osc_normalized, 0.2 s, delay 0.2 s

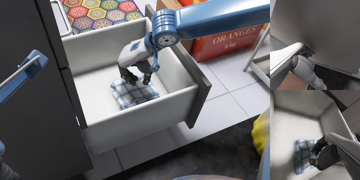R 422 -517 210, -20 -10 -97, 98 3 -21, 24, tips 21 44 177, 34 89 178, 9 89 178, -14 57 94, -30 56 85. L 508 -4 528, 0 0 -100, -100 0 0, 136, tips 21 16 175, 30 -149 177, 6 -149 178, -18 -150 173, -40 -147 146. Camera 236 22 911, 21 -56 -80, -93 -37 2

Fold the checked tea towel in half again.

[-0.038, 0.006, -0.007, -0.006, -0.073, -0.209, 0.65, 0.000, 0.000, 0.000, 0.000, 0.000, 0.000, 0.000, 0.000, 0.000, 0.000, 0.000, 0.000, 0.000, 0.000, 0.000, 0.000, 0.000, 0.000, 0.000, 0.000, 0.000, -1.00, 0.000, 0.000, 0.000, 0.000, 0.000, 0.000, 0.000, 0.000, 0.000, 0.000, 0.000, 0.000, 0.000, 0.000, 0.000]
